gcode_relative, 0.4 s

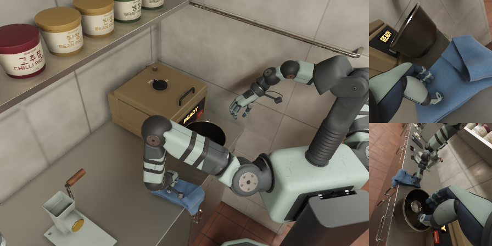R 413 90 274, -2 10 -99, -17 98 10, 28, tips 13 19 105, 17 60 105, 3 59 106, -10 60 102. L 276 392 25, 0 -1 -100, -85 52 0, 33, tips 12 -17 104, 18 -62 105, 3 -62 106, -10 -63 102. Camera -389 519 1086, 69 -17 -71, -19 -98 5

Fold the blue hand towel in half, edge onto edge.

T1 G91 G1 X0.0 Y0.0 Z0.0 A0.0 B0.0 C0.0 S28.2
T2 G91 G1 X-13.3 Y-22.0 Z-0.5 A0.0 B0.0 C0.0 S32.8
T2 M100 (thumb) 0.9 0.5 0.9
